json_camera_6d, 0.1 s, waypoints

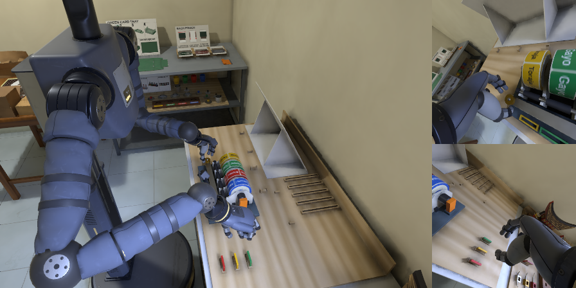R 67 260 806, 1 79 62, 98 -12 14, 36, tips 15 21 124, 23 72 125, 6 73 125, -10 40 66, -22 39 60. L -39 55 1215, 0 78 62, -49 54 -68, 41, tips 15 -19 124, 24 -75 125, 6 -75 125, -10 -41 66, -21 -39 59. Base. Camera 891, -1 -79 -62
{"right": {"position": [0.067, 0.260, 0.806], "rotation": [-0.183, -0.608, 0.773, 0.983, -0.118, 0.139], "gripper": 0.036, "thumb": [0.015, 0.021, 0.124], "index": [0.023, 0.072, 0.125], "middle": [0.006, 0.073, 0.125], "ring": [-0.010, 0.040, 0.066], "little": [-0.022, 0.039, 0.060]}, "left": {"position": [-0.039, 0.055, 1.215], "rotation": [0.871, 0.302, -0.387, -0.491, 0.541, -0.683], "gripper": 0.041, "thumb": [0.015, -0.019, 0.124], "index": [0.024, -0.075, 0.125], "middle": [0.006, -0.075, 0.125], "ring": [-0.010, -0.041, 0.066], "little": [-0.021, -0.039, 0.059]}, "base": [0.000, 0.000, 0.000]}

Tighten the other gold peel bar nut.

{"right": {"position": [0.067, 0.260, 0.806], "rotation": [-0.183, -0.608, 0.773, 0.983, -0.118, 0.139], "gripper": 0.037, "thumb": [0.015, 0.021, 0.124], "index": [0.023, 0.072, 0.125], "middle": [0.007, 0.073, 0.125], "ring": [-0.010, 0.040, 0.066], "little": [-0.021, 0.039, 0.060]}, "left": {"position": [-0.039, 0.057, 1.216], "rotation": [0.870, 0.304, -0.389, -0.493, 0.540, -0.682], "gripper": 0.041, "thumb": [0.015, -0.019, 0.124], "index": [0.024, -0.074, 0.125], "middle": [0.006, -0.075, 0.125], "ring": [-0.010, -0.041, 0.065], "little": [-0.021, -0.040, 0.058]}, "base": [0.000, 0.000, -0.001]}
